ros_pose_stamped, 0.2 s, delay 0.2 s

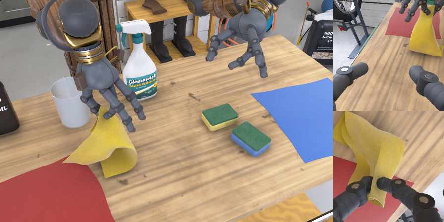R 734 -116 179, 21 7 -97, 75 63 21, 1, tips 0 -26 145, 23 77 145, 0 -7 142, -23 78 145. L 745 173 261, 38 -82 -44, -93 -33 -19, 50, tips 0 35 145, 23 -102 129, 0 -33 146, -23 -102 129. Camera 1283 -208 706, -66 29 -69, 40 92 0
right_pose: {position: {x: 0.7341, y: -0.1162, z: 0.1786}, orientation: {x: 0.424, y: 0.899, z: 0.078, w: 0.081}}
right_gripper: {position: 0.0008}
right_thumb: {thumb_x: 0.0000, thumb_y: -0.0256, thumb_z: 0.1447}
right_index: {index_x: 0.0230, index_y: 0.0771, index_z: 0.1448}
right_middle: {middle_x: 0.0000, middle_y: -0.0071, middle_z: 0.1425}
right_ring: {ring_x: -0.0230, ring_y: 0.0777, ring_z: 0.1448}
left_pose: {position: {x: 0.7449, y: 0.1733, z: 0.2614}, orientation: {x: 0.663, y: -0.529, z: 0.473, w: 0.238}}
left_gripper: {position: 0.0503}
left_thumb: {thumb_x: 0.0000, thumb_y: 0.0351, thumb_z: 0.1447}
left_index: {index_x: 0.0230, index_y: -0.1023, index_z: 0.1293}
left_middle: {middle_x: 0.0000, middle_y: -0.0330, middle_z: 0.1462}
left_ring: {ring_x: -0.0230, ring_y: -0.1023, ring_z: 0.1293}

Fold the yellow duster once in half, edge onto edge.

right_pose: {position: {x: 0.7347, y: -0.1088, z: 0.2142}, orientation: {x: 0.300, y: 0.942, z: 0.068, w: 0.136}}
right_gripper: {position: 0.0000}
right_thumb: {thumb_x: 0.0000, thumb_y: -0.0176, thumb_z: 0.1424}
right_index: {index_x: 0.0230, index_y: 0.0772, index_z: 0.1446}
right_middle: {middle_x: 0.0000, middle_y: -0.0127, middle_z: 0.1393}
right_ring: {ring_x: -0.0230, ring_y: 0.0775, ring_z: 0.1446}
left_pose: {position: {x: 0.7554, y: 0.1526, z: 0.2649}, orientation: {x: 0.648, y: -0.542, z: 0.488, w: 0.221}}
left_gripper: {position: 0.0502}
left_thumb: {thumb_x: 0.0000, thumb_y: 0.0347, thumb_z: 0.1446}
left_index: {index_x: 0.0230, index_y: -0.1023, index_z: 0.1294}
left_middle: {middle_x: 0.0000, middle_y: -0.0333, middle_z: 0.1459}
left_ring: {ring_x: -0.0230, ring_y: -0.1023, ring_z: 0.1294}
